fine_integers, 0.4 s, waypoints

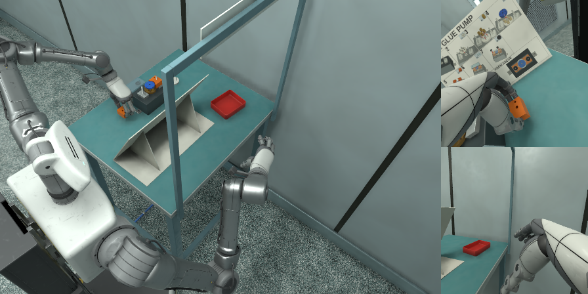R 646 -167 164, 34 63 -70, 89 2 45, 104, tips 9 -10 133, 25 112 135, 7 113 135, -11 113 131. L 475 405 56, 0 0 -100, -12 99 0, 39, tips 14 -22 134, 25 -77 135, 7 -77 135, -11 -46 60. Base. Camera -19 -591 1220, 45 39 -80, 70 -71 5
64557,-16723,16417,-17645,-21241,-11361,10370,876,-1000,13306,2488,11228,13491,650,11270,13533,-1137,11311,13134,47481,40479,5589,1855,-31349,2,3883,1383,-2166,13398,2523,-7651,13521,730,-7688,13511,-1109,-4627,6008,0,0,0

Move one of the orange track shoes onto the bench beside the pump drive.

64464,-16757,16447,-17640,-21240,-11376,10370,877,-993,13308,2491,11221,13493,655,11266,13535,-1140,11305,13136,47364,40543,2531,1873,-31395,-18,2419,1487,-3929,13075,2421,-6751,13336,689,-6778,13230,-1107,-4603,6050,-7,4,4
